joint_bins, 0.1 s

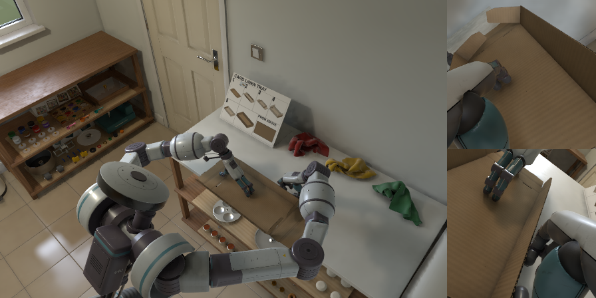R joints 119 42 -87 76 119 -70 -65, 831 -178 831, 0 0 -100, -4 100 0, 19, tips 24 30 133, 25 86 135, 8 54 93. L joints 94 43 -60 102 93 -73 -41, 697 77 798, 0 -1 -100, 1 100 -1, 119, tips 22 45 130, 30 -159 130, 5 -160 132. Torso joints 308. Base. Camera -144 -809 2293, 47 53 -71, 71 -70 -6

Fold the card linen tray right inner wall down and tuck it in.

128 128 128 128 128 128 128 40 128 128 128 128 128 128 128 128 128 128 128 128 128 128 128 128 255 128 128 128 128 128 128 128 128 128 128 128 128 128
